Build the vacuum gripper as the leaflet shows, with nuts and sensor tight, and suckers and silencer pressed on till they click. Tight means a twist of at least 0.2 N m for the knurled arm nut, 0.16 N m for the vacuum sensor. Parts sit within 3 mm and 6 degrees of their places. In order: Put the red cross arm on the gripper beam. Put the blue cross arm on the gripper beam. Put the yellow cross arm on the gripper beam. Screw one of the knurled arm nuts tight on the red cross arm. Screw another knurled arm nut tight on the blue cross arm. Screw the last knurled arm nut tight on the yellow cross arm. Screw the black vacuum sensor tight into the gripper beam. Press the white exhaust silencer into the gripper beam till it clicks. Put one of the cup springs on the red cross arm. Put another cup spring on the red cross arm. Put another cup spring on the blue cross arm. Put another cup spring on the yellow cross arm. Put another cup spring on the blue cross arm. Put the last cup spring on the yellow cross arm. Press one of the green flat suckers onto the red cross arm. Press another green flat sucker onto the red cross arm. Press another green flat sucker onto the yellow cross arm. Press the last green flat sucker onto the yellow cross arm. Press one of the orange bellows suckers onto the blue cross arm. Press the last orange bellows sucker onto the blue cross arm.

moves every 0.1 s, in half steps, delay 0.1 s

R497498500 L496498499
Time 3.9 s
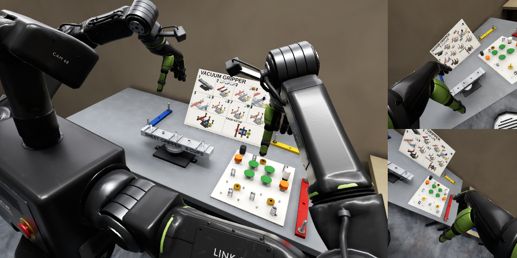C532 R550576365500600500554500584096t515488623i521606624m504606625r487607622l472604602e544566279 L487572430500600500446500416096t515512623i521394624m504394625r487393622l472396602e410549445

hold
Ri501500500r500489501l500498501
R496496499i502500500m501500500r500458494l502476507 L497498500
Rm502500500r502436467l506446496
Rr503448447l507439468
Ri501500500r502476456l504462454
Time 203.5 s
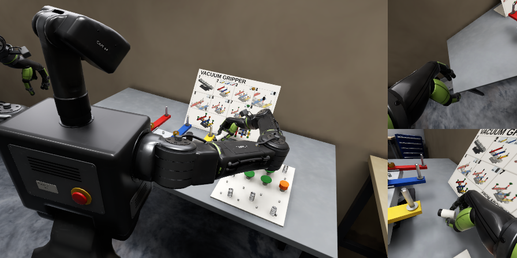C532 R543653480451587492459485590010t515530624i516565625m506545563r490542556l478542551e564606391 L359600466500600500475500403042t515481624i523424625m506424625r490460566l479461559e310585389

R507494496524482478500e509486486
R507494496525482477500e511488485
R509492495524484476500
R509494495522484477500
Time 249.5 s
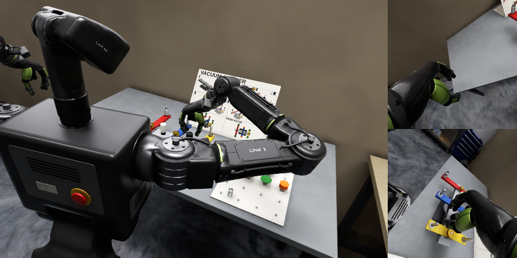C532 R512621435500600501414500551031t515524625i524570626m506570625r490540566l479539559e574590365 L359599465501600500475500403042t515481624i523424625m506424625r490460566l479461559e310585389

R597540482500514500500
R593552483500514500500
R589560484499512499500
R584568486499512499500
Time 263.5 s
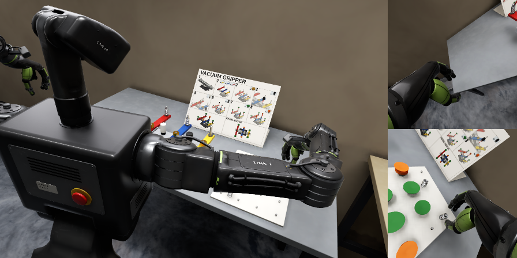C532 R605651438501600500494500600031t515524624i524570625m506570625r490540566l478539559e574593349 L359599465500600500475500403042t515481624i523424625m506424625r490460566l479461559e310585389

hold
hold
R499514499
R496528498
R496532498
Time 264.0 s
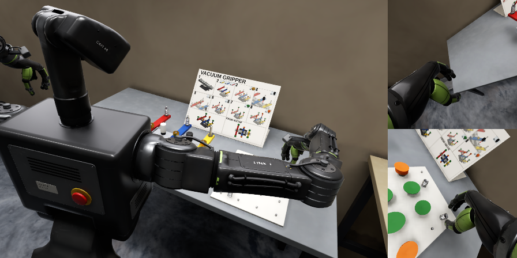C532 R605653438501600500494500600031t515524624i524570625m506570625r490540566l478539559e574594349 L359599465500600500475500403042t515481624i523424625m506424625r490460566l479461559e310585389

R496526498
R499516499
R500506500
R500500500
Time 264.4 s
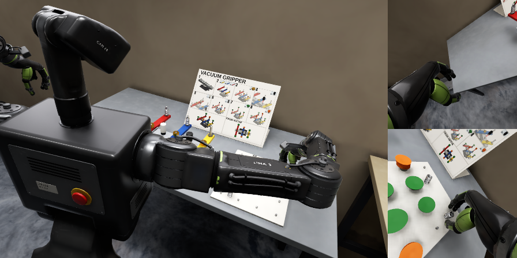C532 R604658437501600500494500600031t515524624i524570625m506570625r490540566l478539559e574595349 L359599465500600500475500403042t515481624i523424625m506424625r490460566l479461559e310585389

hold
Rt500504500i500496500m500496500
Rt500504499i500499500m500498499
Rt500503500i500496500m500496500
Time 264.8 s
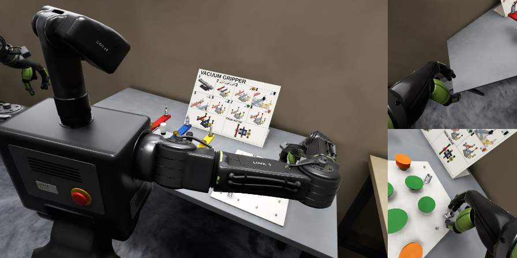C532 R604658437501600500494500600026t515526624i524568625m506568625r490540566l478539559e574595349 L359599465500600500475500403042t515481624i523424625m506424625r490460566l479461559e310585389

Rt500503500i500499500m500499500
Rt500501500i500498500
Rt500503500i499499500m500499500
Rt500503500i500496500m500496500
Rt500503500i500496500m500495500
Rt499503500i500496500m500495500
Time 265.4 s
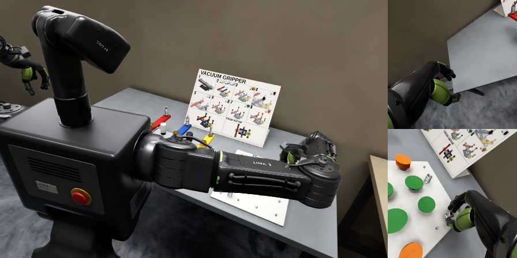C532 R604658437501600500494500600018t516531624i524563625m506563625r490540566l478539559e574595349 L359599465500600500475500403042t515481624i523424625m506424625r490460566l479461559e310585389

Rt499503500i500496500m500495500
Rt500503500i500496500
Rt500501500i500499500m500499500
Rt501505498i499499499m500498498r500500498l500500499
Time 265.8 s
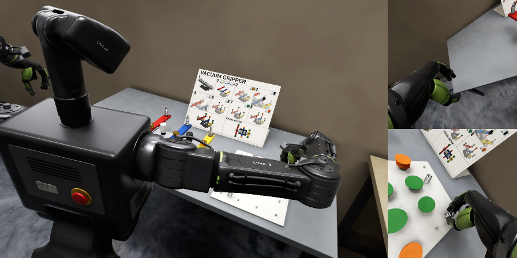C532 R604658437501600500494500600012t515533624i524560625m506560626r490540566l478539559e574595349 L359599465500600500475500403042t515481624i523424625m506424625r490460566l479461559e310585389

Rr500500497l501500497
Ri500498499m500498499
R499488501t500504499r500500497
R497476500r500500497l500500498
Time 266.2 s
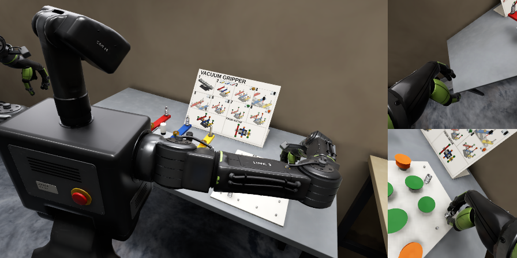C532 R604658438501600500494500600011t515534623i524560625m506560625r490540563l479539557e574595349 L359599465500600500475500403042t515481624i523424625m506424625r490460566l479461559e310585389

R494456500m500497499l500500498
R485444498500498500500t500504499i499497499r500500497l500501498
R457442501500488500500t500505499l501501498
R429446502500476500500r500501498l500501498
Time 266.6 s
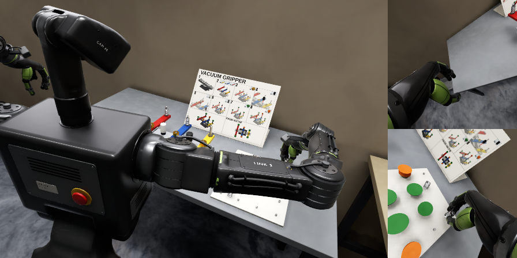C532 R600647438501600501491500600010t515534624i524560625m506559625r490540560l479540554e574592346 L359599465500600500475500403042t515481624i523424625m506424625r490460566l479461559e310585389

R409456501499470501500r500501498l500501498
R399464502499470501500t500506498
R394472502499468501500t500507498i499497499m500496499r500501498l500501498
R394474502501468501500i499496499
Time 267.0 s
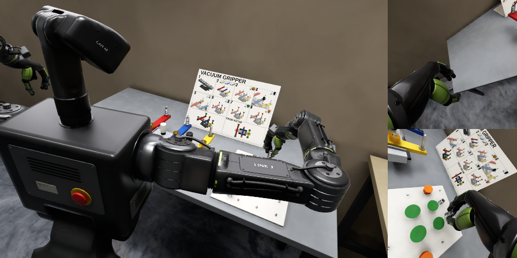C532 R579640438501600500468500595010t515535623i523560625m506559625r490541557l478541552e574591343 L359599465500600500475500403042t515481624i523424625m506424625r490460566l479461559e310585389

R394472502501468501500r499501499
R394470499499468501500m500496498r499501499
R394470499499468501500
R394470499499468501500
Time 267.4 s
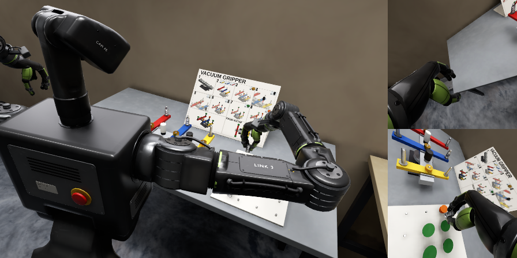C532 R556634438501600500447500585010t515535624i523559625m506559625r490542556l478542551e574591345 L359599465500600500475500403042t515481624i523424625m506424625r490460566l479461559e310585389

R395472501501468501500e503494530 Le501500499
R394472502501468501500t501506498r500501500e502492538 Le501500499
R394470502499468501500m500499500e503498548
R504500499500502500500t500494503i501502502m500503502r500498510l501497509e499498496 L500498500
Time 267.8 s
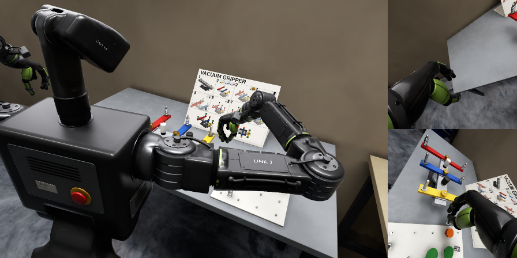C532 R533628438501600500428500569000t515542621i523556624m506555623r490543556l478542551e574590353 L359600465500600500475500403042t515481624i523424625m506424625r490460566l479461559e310585389

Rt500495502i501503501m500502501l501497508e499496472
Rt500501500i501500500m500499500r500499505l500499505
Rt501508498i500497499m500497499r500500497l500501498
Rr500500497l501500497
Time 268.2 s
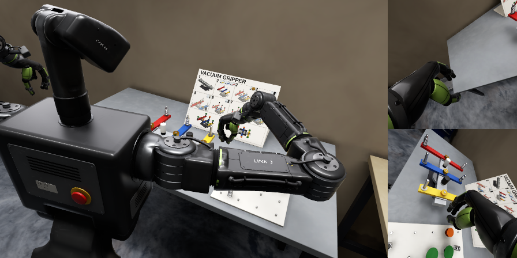C532 R540629438501600501433500574000t516541623i524557624m506555624r490541563l478540557e574590350 L359599465500600500475500403042t515481624i523424625m506424625r490460566l479461559e310584389

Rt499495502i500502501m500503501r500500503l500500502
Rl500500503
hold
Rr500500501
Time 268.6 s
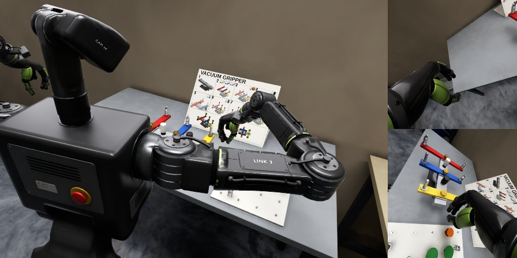C532 R540629438501600501433500574006t515537624i524558625m506558625r490540566l478539559e574590350 L359599466500600500475500403042t515481624i523424625m506424625r490460566l479461559e310584389

Rt500493501i500508502m500497497
Rt500480503i499524504m499487484
Rt500463501i497532502m499483465
Rt501461498i494533497m499490458
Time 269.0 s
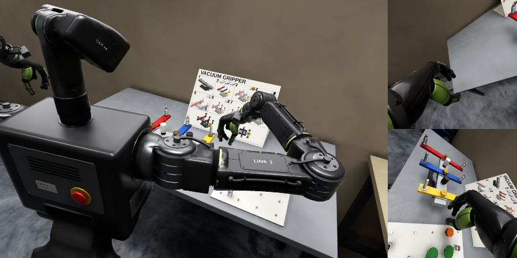C532 R540629438501600501433500574030t515518627i523580629m505545607r490540566l478540559e574590350 L359599465500600500475500403042t515481624i523424625m506424625r490460566l479461559e310584389

Rt501471496i495523496m501500470l501500501
Rt500484497i494516496m501501486
Rm501500495
Rm500500497
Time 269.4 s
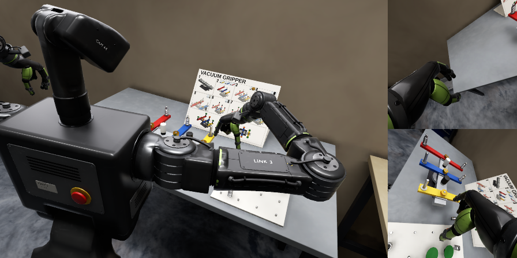C532 R540629438501600501433500574070t515489623i516604624m506543577r490540566l479539560e574590350 L359599465500600500475500403042t515481624i523424625m506424625r490460566l479461559e310584389

Rt500499500
hold
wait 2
R512506522506492495500t500507501i500493501
R523516546513486491500t500512501i500488501
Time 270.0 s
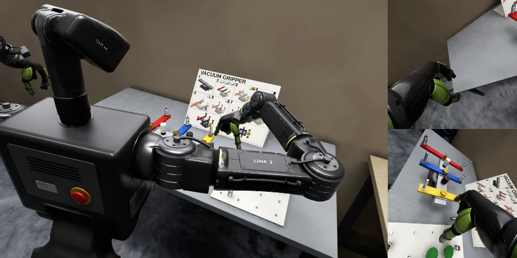C532 R541630440502600503431500573069t515489623i515602625m506544575r490540566l479539560e574590351 L359599465500600500475500403042t515481624i523424625m506424625r490460566l479461559e310584389

R531528564518480487500t500514501i500488500
R535536571521478484500t500513500
R525548564522476483500t500513500i500492499
R515558549522478483500t500513500i500487500
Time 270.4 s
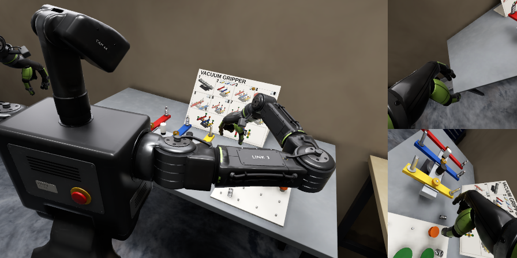C532 R548638455511598518420498561045t515506624i515589625m506544575r490540566l479539560e574594361 L359599466500600500475500403042t515481624i523424625m506424625r490460566l479461559e310584389

R503568533521478484500t500513500i500486500
R495570521519480485500t500511500i500488500
R494562514518484487500t500509500i500489500
R495548510513488491500t500508500i500496500
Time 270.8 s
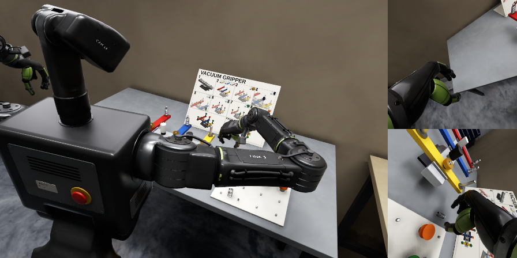C532 R548652461518593533412500548023t515520624i515573625m506544575r490540566l479539560e573599363 L359599466500600500475500403042t515481624i523424625m506424625r490460566l479461559e310584389

R497528506509494495500t500502500i500496500
Rt500503500i500497500
Rt501500500i500498500
Rt501506499i501494499m500500498r500500499l500500499
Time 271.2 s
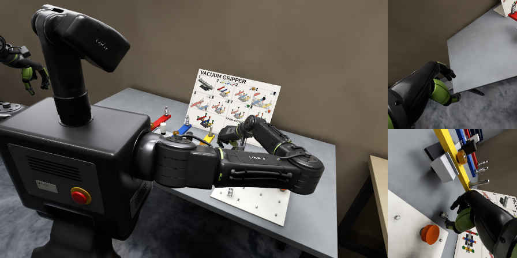C532 R547656462519591537411500546017t515524624i515569625m506543575r490540566l479539560e573600364 L359599466500600500475500403042t515481624i523424625m506424625r490460566l479461559e310584389

Rt500502500i500498500m500500499r501500500l500499500
Rt500507499i500493499m500500498r500500499l500500499
R500508500t500501500i500499500m500500501r500500501l500499500
R500530503t499499500i499502500
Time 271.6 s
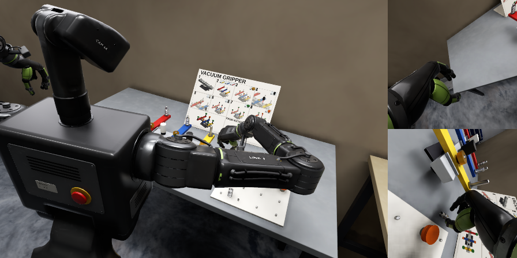C532 R547657462519591537411500546009t515530624i516564625m506543573r490540565l479539559e573600364 L359599466500600500475500403042t515481624i523424625m506424625r490460566l479461559e310584389

R500540503500502500500l500500501
R500534503t500498501
R501520501
hold
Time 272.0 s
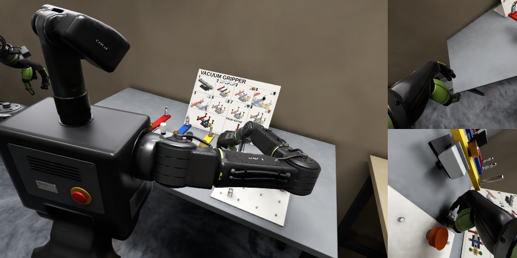C532 R547664463520591537411500547014t515527625i515567625m506543574r490540567l479539560e572603365 L359599466500600500475500403042t515481624i523424625m506424625r490460566l479461559e310584389

R499500499
hold
Rt500504499i500499500r500500499
Rt501508498i501495499m500500498r500500498l500500498
Rt501512497i501491498m500500497r500500497l501500497
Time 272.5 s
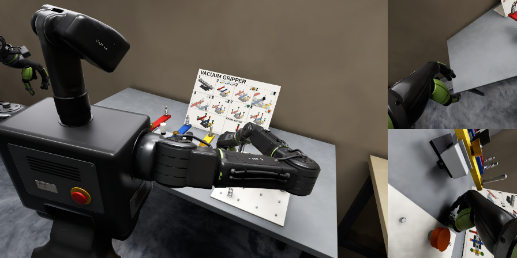C532 R547664463520591537411500547010t515530624i515566625m506543574r490540566l479539560e572603365 L359599466500600500475500403042t515481624i523424625m506424625r490460566l479461559e310584389

Rm500500497r500500497
Rt499495501i499504501m500500502r500500501l500500501
Rt499498500i500500501m500500502
Rt500503499i501495499m500500499r500501499l500501499
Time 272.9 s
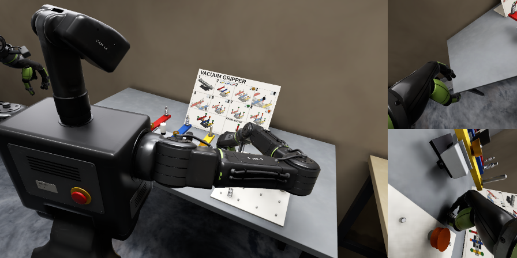C532 R547664463520591537411500547008t515532624i515565625m506543573r490540565l479539559e572603365 L359599466500600500475500403042t515481624i523424625m506424625r490460566l479461559e310584389

Rt500497501i499500500m500500501r500500501l500500501
Rt500501501i500497500
Ri500499500
Rt501507498i501494498m500500498r500500498l500500498
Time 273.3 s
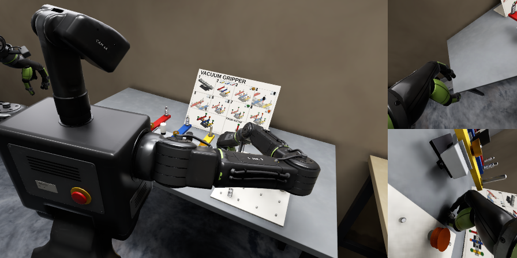C532 R547664463520591537411500547006t515532624i516562625m506543574r490540566l478539559e572603365 L359599466500600500475500403042t515481624i523424625m506424625r490460566l479461559e310584389

Rt501509497i501491497m500500497r500500497l501500497
Ri501492498m500500497
Rt500507498m500500497r500500497l501501497
Rm500500497r500500497
